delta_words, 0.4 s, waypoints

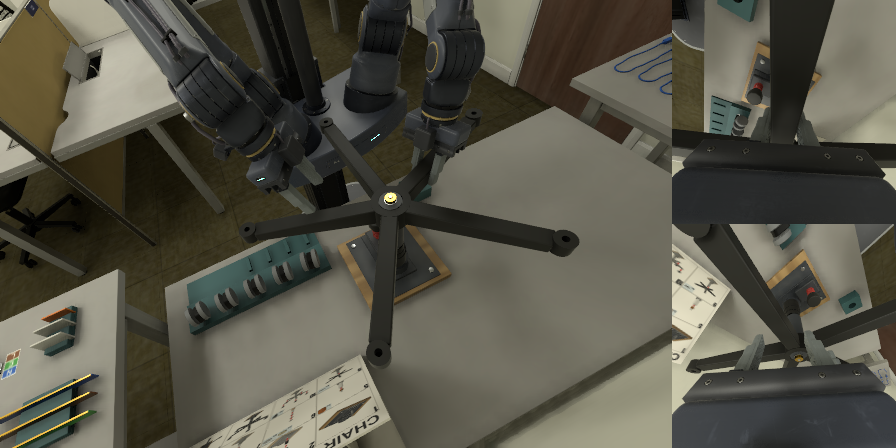R -120 408 371, 39 92 -6, 18 -1 98, 58. L 98 485 452, -18 97 -18, 71 0 -71, 32. Base. Camera 1426, -15 80 58, 98 18 0

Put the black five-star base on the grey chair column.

R left 18 up 2 away 8 tipaway 1 cw 16 tipleft 2 L left 10 up 1 away 10 ccw 7 close 32 B500500500
